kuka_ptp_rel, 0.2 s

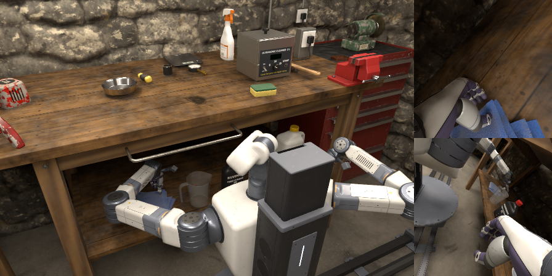R joints 81 137 -70 135 136 -76 -63, 198 -394 621, 0 -2 -100, 50 87 -1, 30, tips 15 24 125, 21 70 126, 4 69 125, -13 70 121, -28 72 109. L joints 80 38 -90 80 68 -54 29, 672 178 448, -8 3 -100, -94 32 9, 32, tips 15 -23 124, 21 -71 125, 4 -70 125, -12 -70 122, -27 -73 110. Torso joints 241. Base. Camera -574 456 1477, 79 -35 -50, -41 -91 -2

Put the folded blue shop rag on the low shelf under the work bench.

R: GRIP(30.1)
L: PTP_REL {A1 0.03, A2 -2.52, A3 0.54, A4 -4.17, A5 1.12, A6 0.11, A7 -2.14}
L: GRIP(32.7)
